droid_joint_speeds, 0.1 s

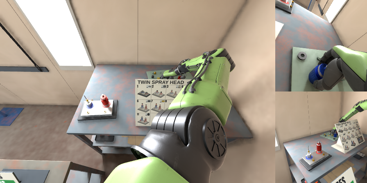R joints -54 87 53 43 80, 289 -673 888, 0 0 -100, 99 15 0, 41, tips 15 18 125, 24 73 125, 7 74 125, -10 40 66. Torso joints 748. Base. Head -52 50. Camera 98 -61 1499, 39 -51 -77, -79 -61 0

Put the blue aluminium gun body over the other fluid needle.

[0.00, 0.00, 0.00, 0.00, 0.00, 0.74, 0.009, 0.044, -0.009, -0.009, -0.046, -0.009, 0.000, 0.000, 0.000, 0.000, 0.001, -0.010, 0.000, 0.000, 0.000, 0.00, 0.00, 0.00]
